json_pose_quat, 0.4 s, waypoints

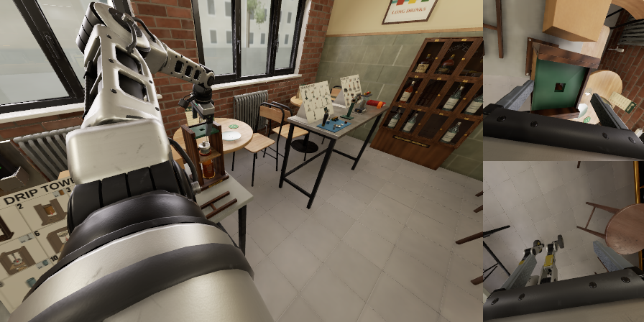R 325 -302 325, 0 0 -100, 0 -100 0, 110. L 263 741 312, -5 36 -93, -13 92 36, 110. Base. Head 60 35. Camera 84 75 588, 41 71 -58, 87 -50 0
{"right": {"position": [0.325, -0.302, 0.325], "rotation": [0.000, -1.000, 0.000, 0.000], "gripper": 0.110}, "left": {"position": [0.263, 0.741, 0.312], "rotation": [0.014, 0.070, -0.980, -0.185], "gripper": 0.110}, "base": [0.000, 0.000, 0.000], "head": [1.050, 0.618]}

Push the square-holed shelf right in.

{"right": {"position": [0.325, -0.301, 0.325]}, "left": {"position": [0.264, 0.733, 0.324], "rotation": [0.013, 0.070, -0.979, -0.190]}, "base": [0.000, 0.000, 0.001], "head": [1.049, 0.618]}
